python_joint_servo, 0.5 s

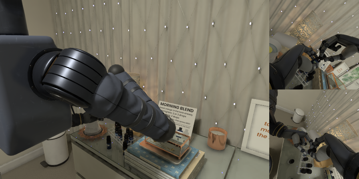R joints 48 18 -55 116 46 -85 18, 441 44 214, 0 0 -100, 56 83 0, 11, tips 13 33 124, 24 56 125, 7 62 125, -10 43 56, -22 42 51. L joints 49 47 -110 118 115 64 26, 441 50 171, 43 -90 -2, -90 -43 -1, 18, tips 15 -30 124, 24 -63 126, 6 -63 125, -10 -43 56, -22 -42 51. Torso joints 750. Base. Camera -145 -527 545, 78 55 -28, 57 -82 -1
right.servo_j([0.841, 0.317, -0.966, 2.026, 0.797, -1.488, 0.306])
right.gripper.move(0.011)
right.move_thumb(0.013, 0.033, 0.124)
right.move_index(0.024, 0.056, 0.125)
right.move_middle(0.007, 0.062, 0.125)
right.move_ring(-0.010, 0.043, 0.056)
right.move_little(-0.022, 0.042, 0.051)
left.servo_j([0.858, 0.825, -1.926, 2.060, 2.001, 1.118, 0.459])
left.gripper.move(0.018)
left.move_thumb(0.015, -0.030, 0.124)
left.move_index(0.024, -0.063, 0.126)
left.move_middle(0.006, -0.063, 0.125)
left.move_ring(-0.010, -0.043, 0.056)
left.move_little(-0.022, -0.042, 0.051)
torso.move(0.750)
base.move(0.000, 0.000, 0.000)

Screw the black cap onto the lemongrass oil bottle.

right.servo_j([0.957, 0.156, -1.217, 2.029, 0.377, -1.944, 1.323])
right.gripper.move(0.000)
right.move_thumb(0.017, 0.055, 0.116)
right.move_index(0.022, 0.051, 0.123)
right.move_middle(0.006, 0.046, 0.118)
right.move_little(-0.021, 0.041, 0.052)
left.servo_j([0.857, 0.825, -1.926, 2.060, 2.001, 1.119, 0.459])
left.gripper.move(0.003)
left.move_thumb(0.019, -0.055, 0.115)
left.move_index(0.022, -0.051, 0.121)
left.move_middle(0.006, -0.052, 0.121)
left.move_little(-0.021, -0.041, 0.052)
